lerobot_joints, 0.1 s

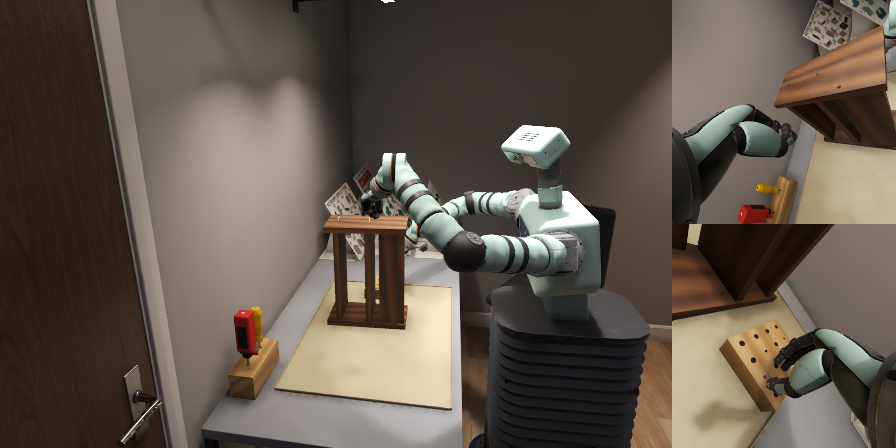R joints 54 70 -56 113 67 -65 67, 520 -238 77, 0 0 -100, 97 25 0, 20, tips 13 23 105, 20 56 105, 5 56 105. L joints 95 64 -45 91 123 -97 41, 548 163 407, 4 -3 -100, -77 64 -5, 0, tips 29 -54 86, 17 -35 53, 5 -33 53. Torso joints 231. Base. Camera 362 1445 821, 21 -93 -31, -98 -21 -4
{"right_j1.pos": 54.3, "right_j2.pos": 70.3, "right_j3.pos": -55.7, "right_j4.pos": 113.2, "right_j5.pos": 67.1, "right_j6.pos": -65.4, "right_j7.pos": 66.6, "right_grip.pos": 25, "right_thumb_x.pos": 12.7, "right_thumb_y.pos": 23.2, "right_thumb_z.pos": 104.7, "right_index_x.pos": 20.3, "right_index_y.pos": 55.9, "right_index_z.pos": 105.1, "right_middle_x.pos": 5.0, "right_middle_y.pos": 56.1, "right_middle_z.pos": 105.3, "left_j1.pos": 95.0, "left_j2.pos": 64.5, "left_j3.pos": -44.9, "left_j4.pos": 91.3, "left_j5.pos": 123.1, "left_j6.pos": -97.0, "left_j7.pos": 41.2, "left_grip.pos": 0, "left_thumb_x.pos": 28.7, "left_thumb_y.pos": -54.1, "left_thumb_z.pos": 86.0, "left_index_x.pos": 16.9, "left_index_y.pos": -35.2, "left_index_z.pos": 53.4, "left_middle_x.pos": 4.6, "left_middle_y.pos": -33.5, "left_middle_z.pos": 53.4, "t1.pos": 231.0, "forward.pos": 0.0, "left.pos": 0.0, "turn_left.pos": 0.0}

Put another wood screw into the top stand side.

{"right_j1.pos": 53.5, "right_j2.pos": 69.8, "right_j3.pos": -55.9, "right_j4.pos": 112.8, "right_j5.pos": 66.0, "right_j6.pos": -64.9, "right_j7.pos": 66.5, "right_grip.pos": 26, "right_thumb_x.pos": 12.7, "right_thumb_y.pos": 24.0, "right_thumb_z.pos": 104.5, "right_index_x.pos": 20.3, "right_index_y.pos": 56.4, "right_index_z.pos": 105.0, "right_middle_x.pos": 5.5, "right_middle_y.pos": 56.4, "right_middle_z.pos": 105.5, "left_j1.pos": 95.0, "left_j2.pos": 64.5, "left_j3.pos": -44.9, "left_j4.pos": 91.3, "left_j5.pos": 123.1, "left_j6.pos": -97.0, "left_j7.pos": 41.2, "left_grip.pos": 0, "left_thumb_x.pos": 28.7, "left_thumb_y.pos": -54.5, "left_thumb_z.pos": 85.9, "left_index_x.pos": 17.4, "left_index_y.pos": -35.4, "left_index_z.pos": 53.9, "left_middle_x.pos": 4.6, "left_middle_y.pos": -33.5, "left_middle_z.pos": 53.3, "t1.pos": 230.9, "forward.pos": 0.0, "left.pos": 0.0, "turn_left.pos": 0.0}
